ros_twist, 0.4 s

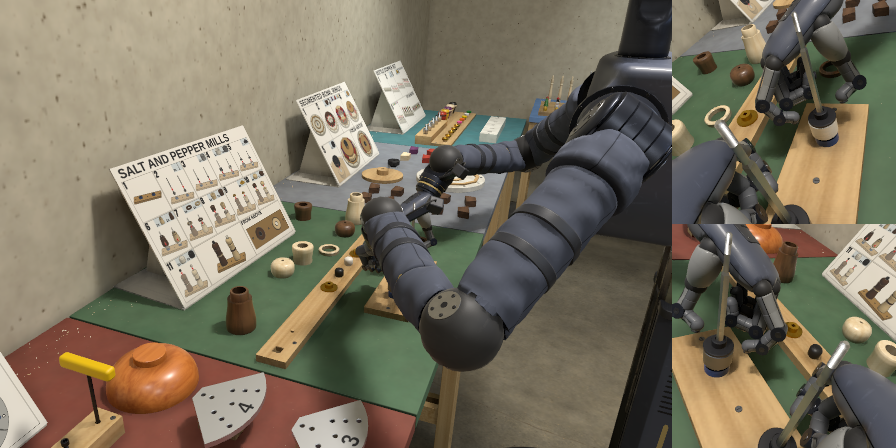R 406 -30 54, -22 26 -94, 76 65 0, 29, tips 16 16 107, 16 78 107, 7 43 74, -10 40 65, -22 39 59. L 401 92 54, -24 -21 -95, -65 76 -1, 29, tips 16 -16 107, 16 -77 107, 7 -43 74, -10 -41 65, -22 -41 58. Base. Camera 119 1014 579, 38 -84 -39, -91 -41 2

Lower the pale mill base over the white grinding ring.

right_twist: {linear: {x: 0.079, y: -0.088, z: 0.045}, angular: {x: 0.00, y: 0.00, z: -0.02}}
right_gripper: {position: 0.028}
right_thumb: {thumb_x: 0.000, thumb_y: 0.000, thumb_z: 0.000}
right_index: {index_x: 0.000, index_y: 0.000, index_z: 0.000}
right_middle: {middle_x: 0.000, middle_y: 0.000, middle_z: 0.000}
right_ring: {ring_x: 0.000, ring_y: 0.000, ring_z: 0.000}
right_little: {little_x: 0.000, little_y: 0.000, little_z: 0.000}
left_twist: {linear: {x: 0.084, y: 0.075, z: 0.044}, angular: {x: 0.00, y: 0.00, z: 0.09}}
left_gripper: {position: 0.028}
left_thumb: {thumb_x: 0.001, thumb_y: -0.003, thumb_z: 0.000}
left_index: {index_x: 0.000, index_y: 0.000, index_z: 0.000}
left_middle: {middle_x: 0.000, middle_y: 0.000, middle_z: 0.000}
left_ring: {ring_x: 0.000, ring_y: 0.003, ring_z: 0.000}
left_little: {little_x: 0.001, little_y: 0.005, little_z: 0.004}
cmd_vel: {linear: {x: 0.000, y: 0.000}, angular: {z: 0.000}}
